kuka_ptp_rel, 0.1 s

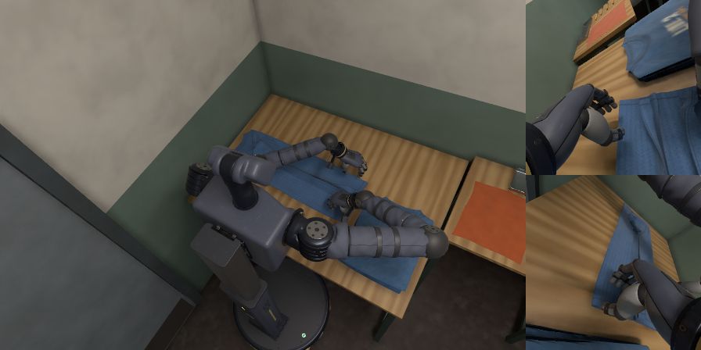R joints 80 62 -118 122 81 -28 -25, 362 -158 862, 1 0 -100, 16 99 0, 40, tips 15 19 125, 21 74 125, 4 74 125, -12 74 122, -28 77 109. L joints 47 -2 -51 68 49 -66 -24, 554 -130 875, 0 -1 -100, -34 94 -1, 40, tips 15 -19 124, 21 -74 125, 4 -74 125, -13 -75 122, -28 -77 109. Torso joints 744. Base. Camera -276 -457 2243, 38 41 -83, 54 -82 -16

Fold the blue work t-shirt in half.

R: PTP_REL {A1 -0.19, A2 -0.48, A3 -0.12, A4 -0.70, A5 1.74, A6 -0.03, A7 -2.53}
L: PTP_REL {A1 1.56, A2 -1.23, A3 -1.98, A4 -3.98, A5 2.89, A6 1.84, A7 -2.57}
L: GRIP(40.1)
